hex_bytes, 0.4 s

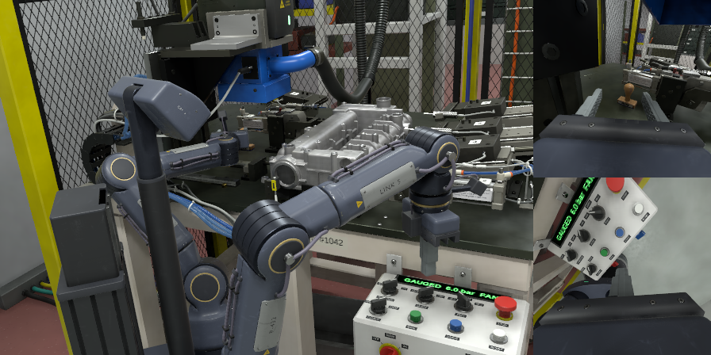R 247 515 838, 0 100 0, 27 0 -96, 0. L -148 454 1626, 2 4 100, 100 0 -2, 72. Camera 1451, -3 35 93, 100 9 0

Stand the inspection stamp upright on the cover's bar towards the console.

8027FC800800800800FFF7BB8119D37877FE81D585
